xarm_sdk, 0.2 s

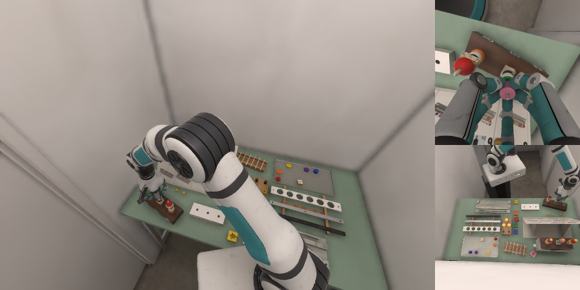R 467 396 137, 0 0 -100, 92 40 0, 20, tips 0 -18 146, 18 -6 146, 11 14 146, -10 14 146, -17 -6 146. Base. Camera 22 178 877, 69 -10 -72, -14 -99 0
arm.set_servo_cartesian([466.7, 396.1, 136.7, 180.0, -0.1, 113.6])
arm.set_gripper_position(107)
arm.move_thumb(0.0, -18.4, 146.4)
arm.move_index(17.5, -5.9, 145.9)
arm.move_middle(10.9, 14.2, 146.2)
arm.move_ring(-10.3, 14.1, 146.3)
arm.move_little(-17.0, -5.6, 146.3)
base.move(0.0, 0.0, 0.0)

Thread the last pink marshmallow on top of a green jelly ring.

arm.set_servo_cartesian([466.7, 396.0, 136.8, 180.0, -0.1, 113.6])
arm.set_gripper_position(29)
arm.move_thumb(0.0, -14.9, 144.9)
arm.move_index(13.5, -4.9, 144.4)
arm.move_middle(8.4, 10.7, 144.7)
arm.move_ring(-8.3, 10.6, 144.8)
arm.move_little(-12.5, -4.6, 144.3)
base.move(0.1, -0.1, 0.0)
